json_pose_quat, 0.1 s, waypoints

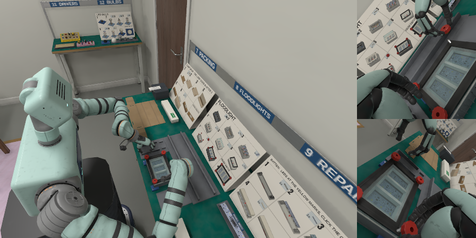R 474 -85 87, 0 0 -100, 18 98 0, 19, tips 13 23 104, 18 54 105, 4 54 105. L 383 80 100, 2 1 -100, -98 21 -1, 36, tips 12 -15 104, 18 -63 105, 3 -64 105. Base. Camera 268 -573 920, 30 68 -67, 93 -38 4
{"right": {"position": [0.474, -0.085, 0.087], "rotation": [0.001, 0.090, 0.996, -0.001], "gripper": 0.019, "thumb": [0.013, 0.023, 0.104], "index": [0.018, 0.054, 0.105], "middle": [0.004, 0.054, 0.105]}, "left": {"position": [0.383, 0.080, 0.100], "rotation": [0.009, -0.630, 0.777, -0.001], "gripper": 0.036, "thumb": [0.012, -0.015, 0.104], "index": [0.018, -0.063, 0.105], "middle": [0.003, -0.064, 0.105]}, "base": [0.000, 0.000, 0.000]}

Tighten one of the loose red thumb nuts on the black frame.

{"right": {"position": [0.474, -0.084, 0.087], "gripper": 0.004, "thumb": [0.013, 0.032, 0.102], "index": [0.017, 0.049, 0.104], "middle": [0.004, 0.049, 0.103]}, "left": {"position": [0.380, 0.076, 0.086], "rotation": [0.003, -0.626, 0.780, 0.000], "gripper": 0.035, "thumb": [0.013, -0.016, 0.104]}, "base": [0.001, -0.001, -0.001]}
